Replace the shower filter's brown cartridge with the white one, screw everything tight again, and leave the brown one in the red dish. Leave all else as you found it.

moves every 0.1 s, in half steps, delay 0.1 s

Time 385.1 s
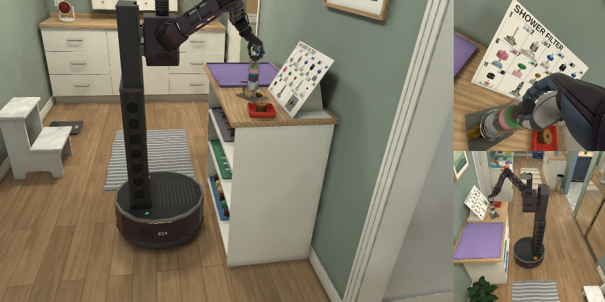C528 R542601691501600501598499480028t512519605i521558606m506561606r492536547l481535543e503531634

R497476499t500498500i500503500m500501500r500500501l500500501
R489456497t500493500i499509500m500506500r500499503l500500502e478474494
R474442494t500495500i499506500m500504500l501498504e459454493
R446436482497500499500t500484500i500517500m500516500l501499503e445450480
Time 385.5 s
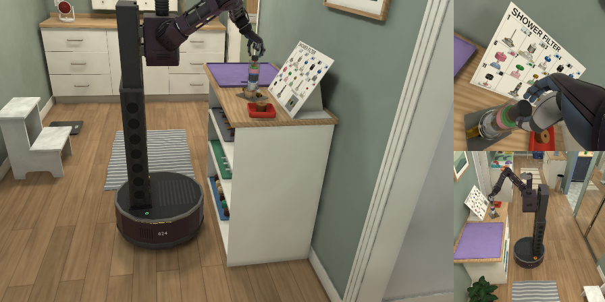C528 R541595691501600501598499480038t512514605i520564606m506566606r492535549l481535544e498526633

R425440473t500480500i500519500m500518500r500498503l501498503e433450471
R427456472497500502500r500498503l501499502e435454474
R443472479m499508499l500499502e451468482
R468488493r500500502
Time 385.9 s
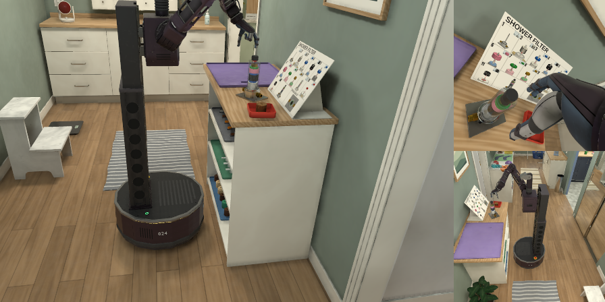C528 R528585685501600499598499480077t512494605i520585606m506584606r492533553l482533548e486517628

R490496499l500500501
Rl500500501
Rr500500501
Rr500500501l500500501
